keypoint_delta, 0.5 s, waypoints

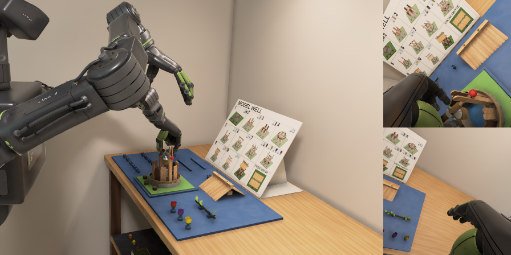R -60 209 1034, 0 100 0, 99 0 15, 96, tips 15 -12 123, 21 106 124, 4 106 125, -13 107 122, -28 104 102. L -69 466 1371, -16 97 17, -91 -8 -42, 17, tips 15 -25 124, 15 -69 126, 7 -44 74, -10 -40 66, -21 -39 59. Base. Camera 601, 1 26 96, 100 -4 0

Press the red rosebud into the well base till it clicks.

Rt500500500 L500472499495499499503500503t500500500i500500500m499500499r500500500l500500500 B500500500
